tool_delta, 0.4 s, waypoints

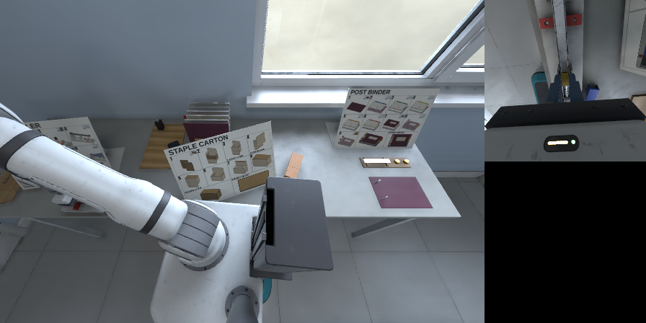R -629 720 269, 6 100 -1, 2 0 100, 12. Base. Head -85 58. Camera 793, 0 85 53, 100 0 0

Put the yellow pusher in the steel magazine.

R499501503499505500496 B500500500
